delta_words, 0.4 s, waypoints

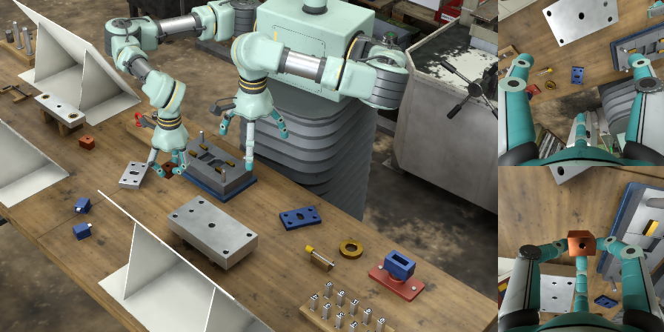R -193 1153 1408, -2 100 1, 91 1 42, 28, tips 0 -27 146, 26 16 146, -7 5 140. L 14 963 1276, 0 100 0, -82 0 57, 142, tips 0 82 147, 71 -41 147, -71 -41 147. Camera 1243, 0 63 78, 100 -1 0

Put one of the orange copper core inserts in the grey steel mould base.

R right 86 up 12 away 48 tipaway 1 cw 5 tipleft 1 close 15t500517493i484478489m501500500 L right 0 tipaway 0
